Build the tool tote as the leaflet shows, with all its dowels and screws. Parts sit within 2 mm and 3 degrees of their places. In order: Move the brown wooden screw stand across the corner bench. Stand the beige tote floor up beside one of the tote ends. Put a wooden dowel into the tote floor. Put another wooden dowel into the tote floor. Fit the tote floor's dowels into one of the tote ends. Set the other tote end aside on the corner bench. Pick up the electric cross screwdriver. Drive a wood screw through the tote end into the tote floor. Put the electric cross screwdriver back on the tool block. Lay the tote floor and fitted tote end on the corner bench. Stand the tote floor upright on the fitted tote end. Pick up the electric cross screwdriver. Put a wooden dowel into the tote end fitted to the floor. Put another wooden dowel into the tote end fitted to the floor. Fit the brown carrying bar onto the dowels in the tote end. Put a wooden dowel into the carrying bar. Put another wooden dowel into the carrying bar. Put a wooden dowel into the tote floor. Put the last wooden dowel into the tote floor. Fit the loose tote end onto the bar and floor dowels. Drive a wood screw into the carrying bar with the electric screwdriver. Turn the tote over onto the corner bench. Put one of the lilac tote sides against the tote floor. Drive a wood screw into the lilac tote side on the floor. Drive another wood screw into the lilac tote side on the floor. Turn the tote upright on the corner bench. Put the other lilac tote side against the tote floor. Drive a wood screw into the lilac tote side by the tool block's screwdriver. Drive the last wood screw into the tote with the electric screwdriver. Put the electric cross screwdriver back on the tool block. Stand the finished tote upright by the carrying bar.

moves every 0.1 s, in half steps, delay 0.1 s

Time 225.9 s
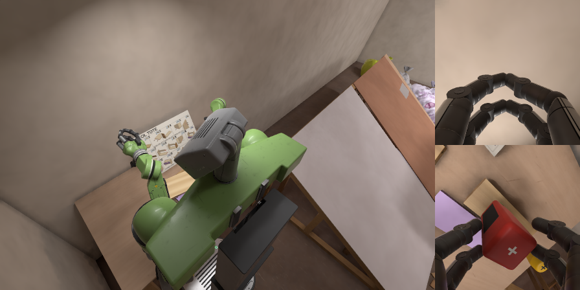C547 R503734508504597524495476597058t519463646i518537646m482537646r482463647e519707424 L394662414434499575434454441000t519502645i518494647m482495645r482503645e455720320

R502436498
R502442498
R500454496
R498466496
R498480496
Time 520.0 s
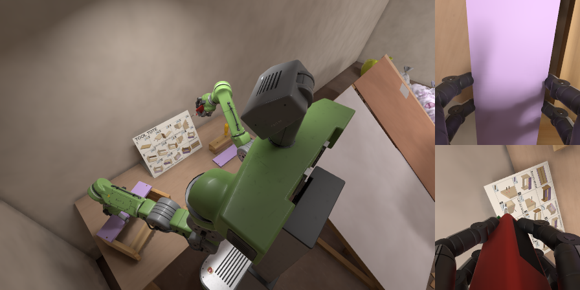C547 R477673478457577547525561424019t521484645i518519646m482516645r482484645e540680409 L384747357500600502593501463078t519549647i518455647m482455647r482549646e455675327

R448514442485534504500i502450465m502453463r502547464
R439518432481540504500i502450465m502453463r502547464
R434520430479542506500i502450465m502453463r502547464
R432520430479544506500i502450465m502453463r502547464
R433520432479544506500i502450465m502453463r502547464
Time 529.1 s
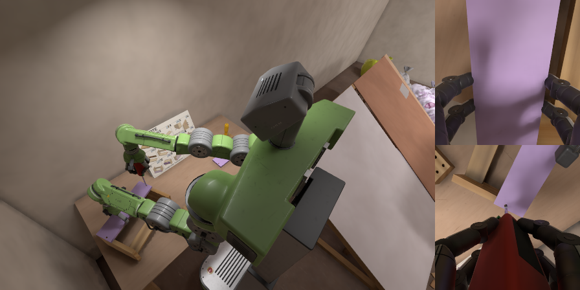C547 R405708400496600503401496487019t521484645i518519646m482516645r482484645e484648392 L384747357500600502593501463078t519549647i518455647m482455646r482549646e455675327

Ri502450465m502453462r502548463
Ri502450465m502453462r502548463
Ri502450465m502453462r502548463
Ri502450465m502453462r502548463
R508520501i502450465m502453462r502548463
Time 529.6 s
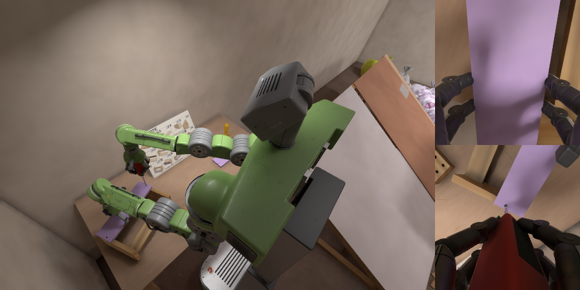C547 R404708400496600503401497487019t521484645i518519646m482516645r482484645e484648392 L384747357500600502593501463078t519549647i518455647m482455646r482549646e455675327

Ri502450465m502453462r502548463
R510520499i502450465m502453462r502548463
Ri502450465m502453462r502548463
R508520501i502450465m502453462r502548463
R508520501i502450465m502453462r502548463
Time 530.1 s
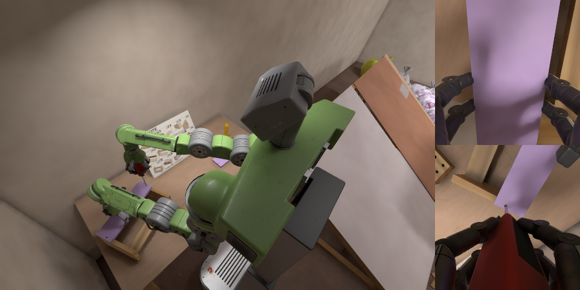C547 R405709400496600503401496487019t521484645i518519646m482516645r482484645e484648392 L384747357500600502593501463078t519549647i518455647m482455646r482549646e455675327

Ri502450465m502453462r502548463
Rt497532482i502450465m502453462r502548463
R508520501i502450465m502453462r502548463
Ri502450465m502453462r502548463
Ri502450465m502453462r502548463
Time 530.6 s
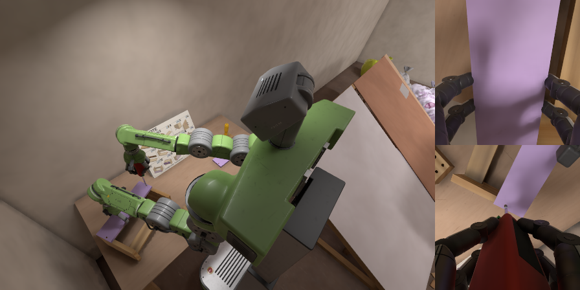C547 R404709400496600503401496487019t521484645i518519646m482516645r482484645e484648392 L384747357500600502593501463078t519549647i518455647m482455646r482549646e455675327

Ri502451465m502453462r502548463
Ri502451465m502453462r502548463
Ri502451465m502453462r502548463
Ri502450465m502453462r502548463
Ri502451465m502453462r502548463
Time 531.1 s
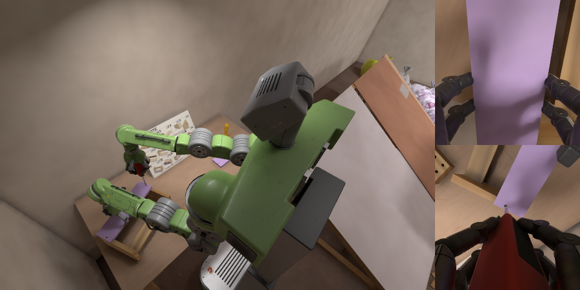C547 R404709400496600503401497487019t521484645i518519646m482516645r482484645e484648392 L384747357500600502593501463078t519549647i518455647m482455646r482549646e455675327

R510520501i502451465m502453462r502548463e498518502 Le500500500
Ri502451465m502453462r502548463e500520500
Ri502451465m502453462r502548463
R508520499i502451465m502453462r502548463
Ri502451465m502453462r502548463
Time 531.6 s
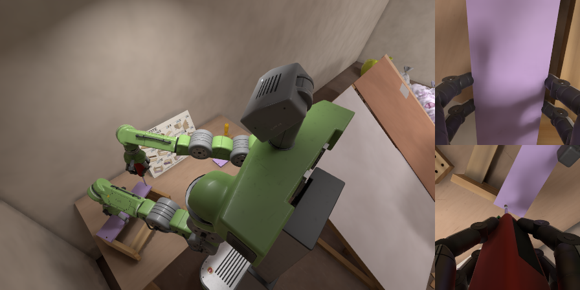C547 R405709400496600503401496487019t521484645i518519646m482516645r482484645e484650392 L384747357500600502593501463078t519549647i518455647m482455646r482549646e455675327

Ri502451465m502453462r502548463
Ri502451465m502453462r502548463
R508522499i502451465m502453462r502548463
Ri502451465m502453462r502548463
Ri502451465m502453462r502548463
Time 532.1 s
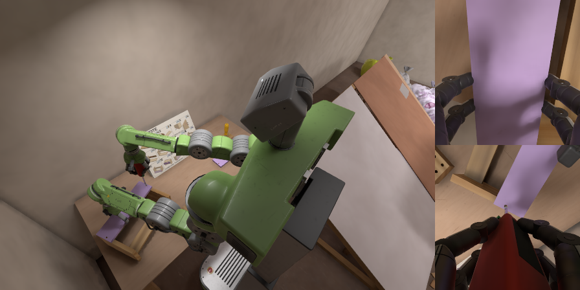C547 R404709400496600503401496487019t521484645i518519646m482516645r482484645e484650392 L384747357500600502593501463078t519549647i518455647m482455646r482549646e455675327

R510522501i502451465m502453462r502548463
Ri502451465m502453462r502548463
R508524501i502451465m502453462r502548463
Ri502451465m502453462r502548462
Ri502451465m502453462r502548463
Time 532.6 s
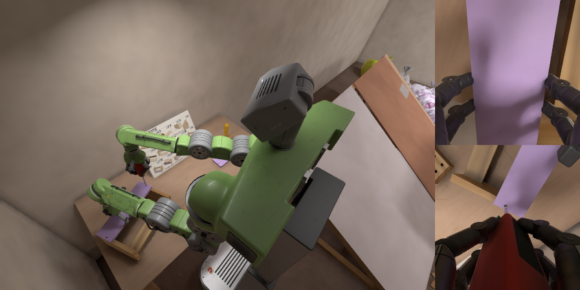C547 R404710400496600503401496487019t521484645i518519646m482516645r482484645e484650392 L384747357500600502593501463078t519549647i518455647m482455646r482549646e455675327

Rt497534480i500450464m500454466r500547466
R510524501
hold
R508524499
R508526499
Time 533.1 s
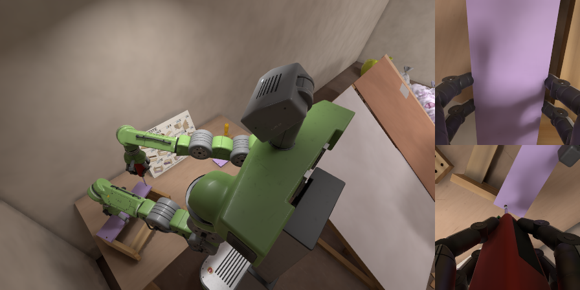C547 R405710400496600503401496487019t521484645i518519646m482516645r482484645e484651392 L384747357500600502593501463078t519549647i518455647m482455646r482549646e455675327

hold
hold
hold
R508526501
hold
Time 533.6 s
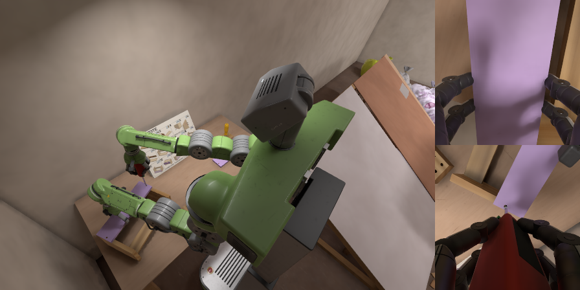C547 R405710400496600503401496487019t521484645i518519646m482516645r482484645e484650392 L384747357500600502593501463078t519549647i518455647m482455646r482549646e455675327

hold
R508526499
hold
hold
R510528501
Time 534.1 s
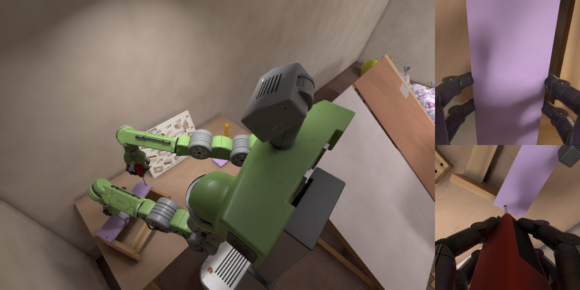C547 R404710400496600503401496487019t521484645i518519646m482516645r482484645e484650392 L384747357500600502593501463078t519549647i518455647m482455646r482549646e455675327

hold
hold
R508528499
hold
hold
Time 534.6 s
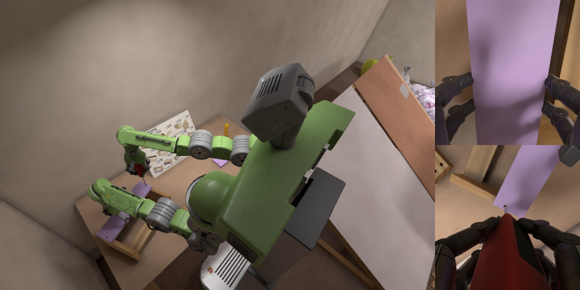C547 R404710400496600503401496487019t521484645i518519646m482516645r482484645e484651392 L384747357500600502593501463078t519549647i518455647m482455646r482549646e455675327

R510528501 Lt499467495i501550483m501550484r501446484
hold
R510528501
R508530501
hold
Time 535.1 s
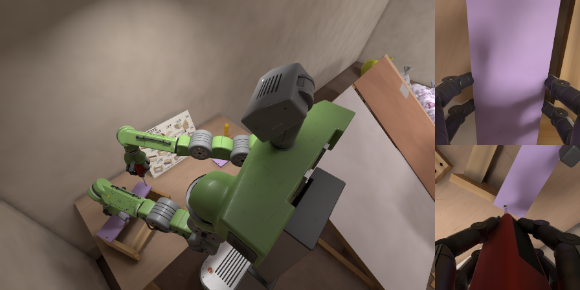C547 R404711400496600503401496487019t521484645i518519646m482516645r482484645e484651392 L384747357500600502593501463078t518549647i518455646m482455646r482549646e455675327

hold
hold
R510530499
hold
hold
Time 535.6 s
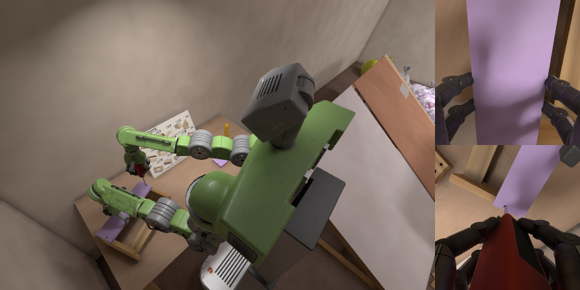C547 R404711400496600503401496487019t521484645i518519646m482516645r482484645e484651392 L384747357500600502593500463078t518549647i518455646m482455646r482549646e454675327

R508530501
hold
R510532501
hold
R510532499
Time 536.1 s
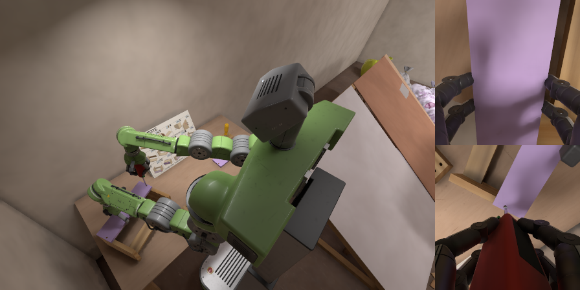C547 R404711400496600503401496487019t521484645i518519646m482516645r482484645e484651392 L384747357500600502593501463078t518549647i518455646m482455646r482548646e454675327

hold
hold
R510532501
hold
R510532501
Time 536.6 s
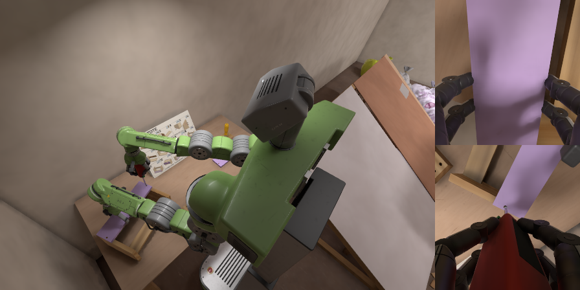C547 R404711400496600503401496486019t521484645i518519646m482516645r482484645e484651392 L384747357500600502593501463078t518549647i518455646m482455646r482549646e454675327

hold
R510532499
R510534499
hold
hold
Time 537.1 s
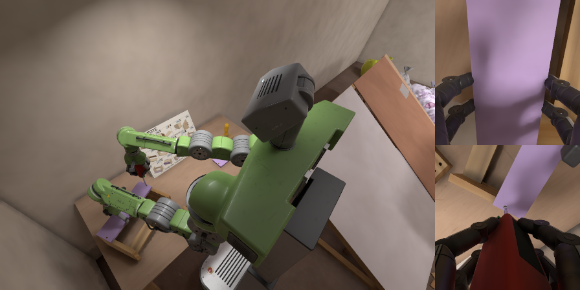C547 R404712400496600503401496486019t521484645i518519646m482516645r482484645e484651392 L384747357500600502593501463078t518549647i518455646m482455646r482549646e454675327

hold
R508534501
hold
R510534501
hold
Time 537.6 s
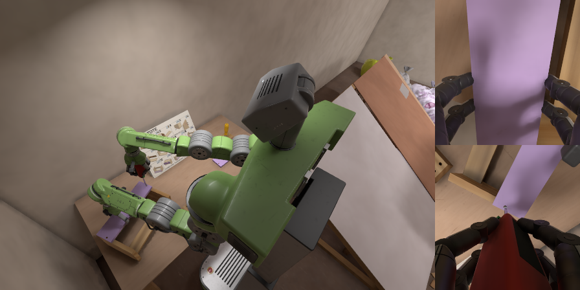C547 R404712400496600503401496486019t521484645i518519646m482516645r482484645e484651392 L384747357500600502593501463078t518549647i518455646m482455646r482548646e454675327

hold
hold
R510534501
hold
R508534501
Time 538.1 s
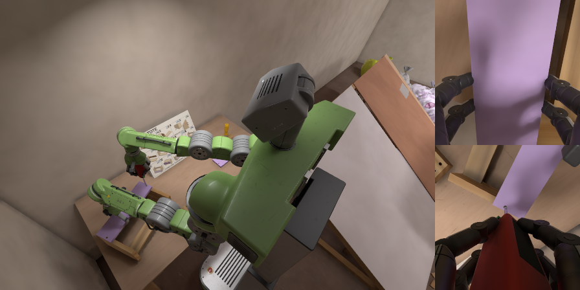C547 R404712400496600503401496486019t521484645i518519646m482516645r482484645e484651392 L384747357500600502593501463078t518549647i518455646m482455646r482548646e454675327

R508536501
hold
hold
R510536501
hold
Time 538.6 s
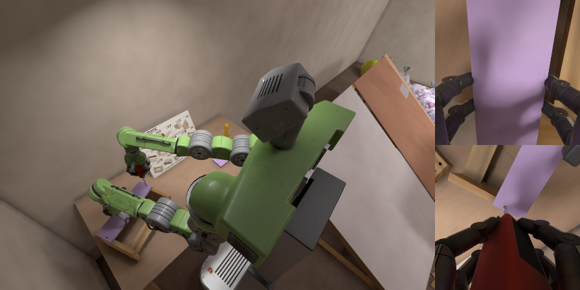C547 R404712400496600503401496486019t521484645i518519646m482516645r482484645e484651392 L384747357500600502593501463078t518549647i518455646m482455646r482548646e454675327

R510538501
hold
L500502502
R510540501
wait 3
R510542501
L498502502
hold
R512544501
hold
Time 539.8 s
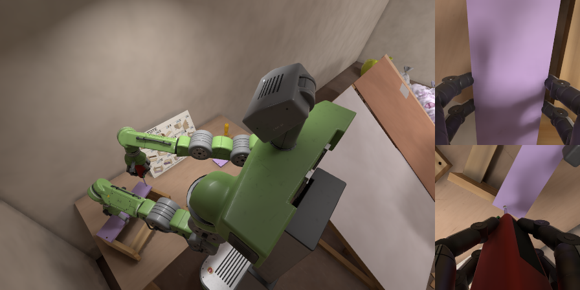C547 R404712400496600503401496486019t521484645i518519646m482516645r482484645e484651392 L384747357500600502593500463078t518549647i518455646m482455646r482549646e454675328

R510546501
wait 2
R510548501
hold
R512548501
R512550501
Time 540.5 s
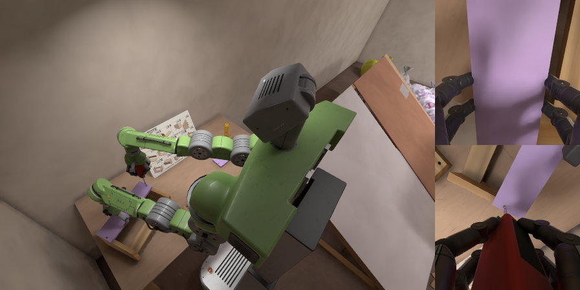C547 R404712400495600503401496486019t521484645i518519646m482516645r482484645e484651392 L384747357500600502593501463078t518549647i518455646m482455646r482549646e454675328

hold
hold
R512552501
hold
hold
R512554501
Lt501467495i499549483m499550484r499446484
Li499549483m499550484r499446484
L498502504i499549483m499550484r499446484
R512556501 Li499549483m499550484r499446484
Li499549483m499550484r499446484
Li499549483m499550484r499446484
Li499549483m499550484r499446484
Li499549483m499550484r499446484
Li499549483m499550484r499446484
Li499549483m499550484r499446484
Li499549483m499550484r499446484
Li499549483m499550484r499446484
Li499549483m499550484r499446484
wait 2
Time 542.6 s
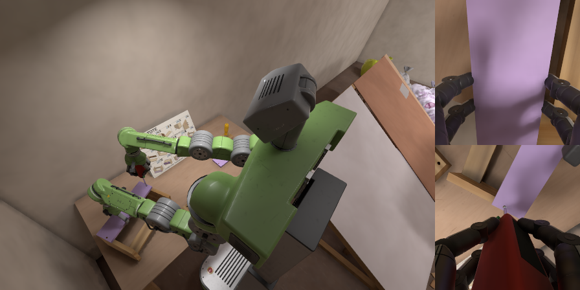C547 R404713400495600503401495486019t521484644i518519646m482516645r482484645e484652392 L384747357500600502593501463078t519549647i518455646m482455646r482549646e454675328

R510550501
R510542501
R508534503 L500502502
R506528503 L502502502500498500500
R504520502 L504500500
R504512500
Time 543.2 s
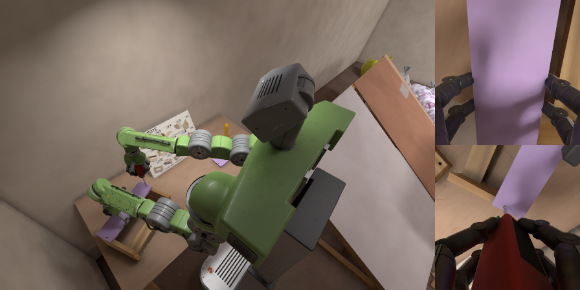C547 R404712400496600503401497486019t521484644i518519646m482516645r482484645e483651392 L384747357500600502593500463078t519549647i518455646m482455646r482549646e454675328

R504506500 L506500501
R504500500 L506498501
R504498500
hold
hold
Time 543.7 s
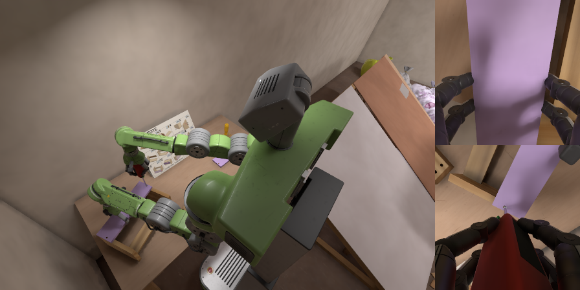C547 R403712400498600502401498487019t521484645i518519646m482516645r482484645e483649392 L384747357500600502593500463078t519549647i518455646m482455646r482549646e455675327

L506498501500496500500
hold
hold
L504496502500496500500
L504496502500494500500
hold
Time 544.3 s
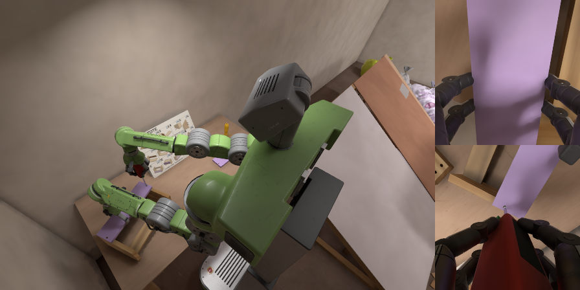C547 R403712400498600502401498488019t521484645i518519646m482516645r482484645e483649392 L384747357501600502593500464078t519549647i518455646m482454646r482548646e456675327

L502496502502494500500
L502496502
L502494502500494500500
hold
hold
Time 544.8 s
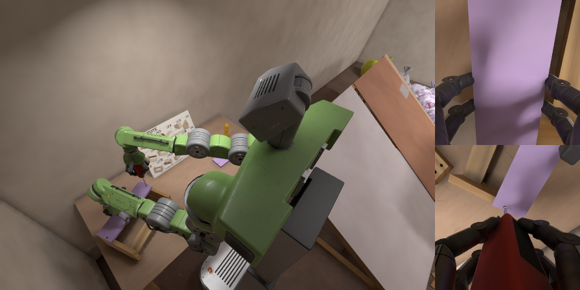C547 R404712400498600503401498488019t521484645i518519646m482516645r482484645e483649392 L384747357501600502594500465078t518549647i518455646m482455646r482548646e455674327

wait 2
Lt500466495i499549483m499550484r499446484
L500496502i499549483m499550484r499446484
L500496504500492500500i499549483m499550484r499446484
L498494504i499548483m499550484r499446484
Li499548484m499550484r499446485e496504502
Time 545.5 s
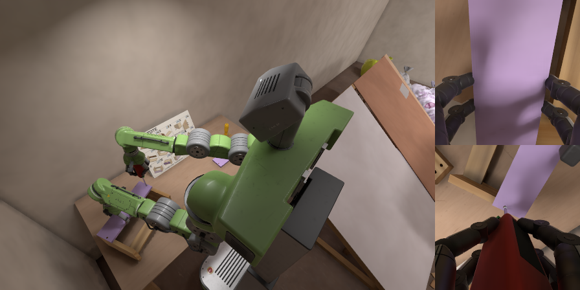C547 R404712400498600503401498488019t521484645i518519646m482516645r482484645e483649392 L384747357501600501594500466078t518550647i518456646m482455646r482549646e455674327

Li499548484m499550484r499447485
Li499548484m499549484r499446485
Li499548484m499549484r499446485
Li499548484m499549484r499446485
Re500490502 Li499548484m499549484r499446485e494488503
R506506499 Li499548484m499549484r499446485
R508514499 Li499548484m499549485r499446485
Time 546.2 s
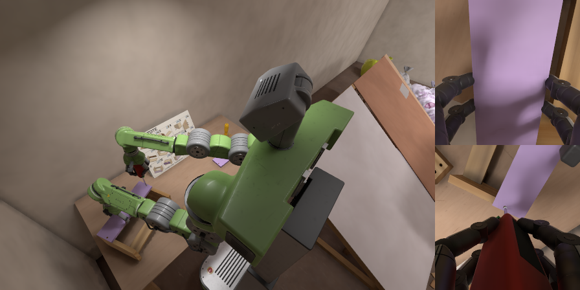C547 R404712400498600503401498488019t521484645i518519646m482516645r482484645e483649392 L384747357501600501594500466078t518550647i518456646m482455646r482549646e455674327

R512520499 L500494502502494502500i499548484m498549485r498446485
R512526501 Li498548484m498549484r498446484
R512534501 Li498548484m498549484r498446484
R512538501 Li498548484m498549484r498446484
R512540501 Li498548484m498549485r498446485
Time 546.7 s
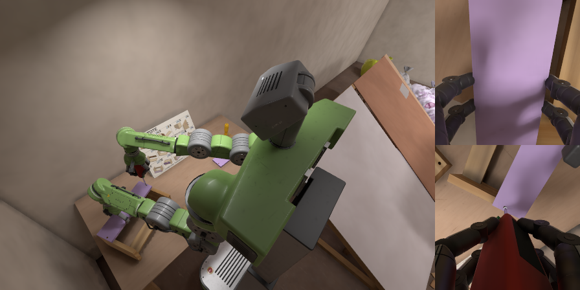C547 R404712400496600503401497486019t521484645i518519646m482516645r482484645e484649392 L384747357500600502594500466078t518550647i518456646m482455646r482549646e455674328

R512542501 Li498548484m498549485r498446485
Li498548484m498549484r498446484
Li498548484m498549484r498446484
R512544501 Li498548484m498549484r498446484
Lt501465495i498548484m498549485r498446485
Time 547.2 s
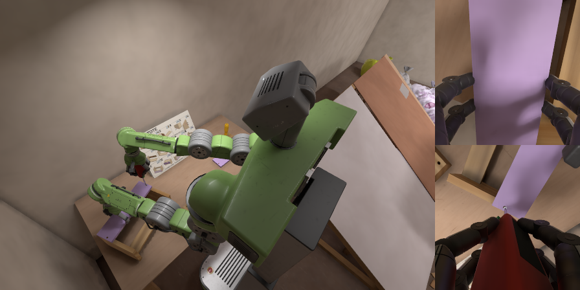C547 R404712400495600503401496486019t521484645i518519646m482516645r482484645e484650392 L384746357500600502594500466078t518550647i518456646m482455646r482549646e454674328

Li498548484m498549485r498446485
R514546502 Li498548484m498549484r498446484
Li498548484m498549484r498446484
Li498548484m498549484r498446484
R512548501 Li498548484m498549485r498446485
Li498548484m498549485r498446485
Li498548484m498549484r498446484
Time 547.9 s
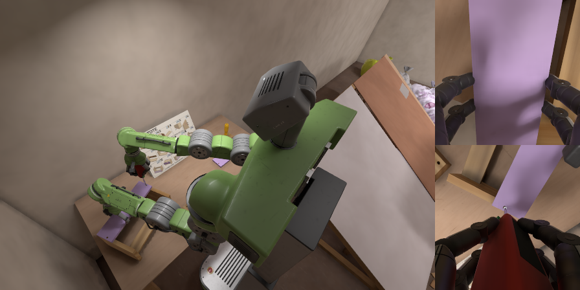C547 R404713400495600503401496486019t521484645i518519646m482516645r482484645e484650392 L384746357500600502594500466078t518550647i518456646m482455646r482549646e454674328

Li498548484m498549484r498446484
R514550500 Li498548484m498549484r498446484
Li498548484m498549484r498446484
Li498548484m498549484r498446484
R514552502 Li498548484m498549484r498446484
Li498548484m498549484r498446484
Li498548484m498549484r498446484
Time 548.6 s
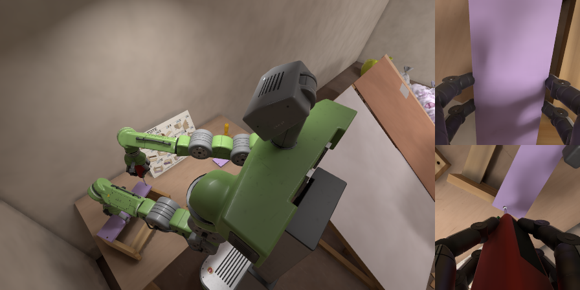C547 R404713400495600503401495486019t521484645i518519646m482516645r482484645e484650392 L384746357500600502594500466078t518550647i518456646m482455646r482549646e454674328

Li498548484m498549484r498446484
Li498548484m498549484r498446484
Li498548484m498549484r498446484
Li498548484m498549484r498446484
Li498548484m498549484r498446484
R512542501 Li498548484m498549484r498446484
R510532501 L500498502500496500500i498548484m498549484r498446484
R506520501 Li498548484m498549484r498446484
R504510500 L502498500500498500500i498548484m498549485r498446485
R504498500 L504496500i498548484m498549485r498446485
R504484500e494498501 L506496499502498502500i498548484m498549485r498446485e500496500
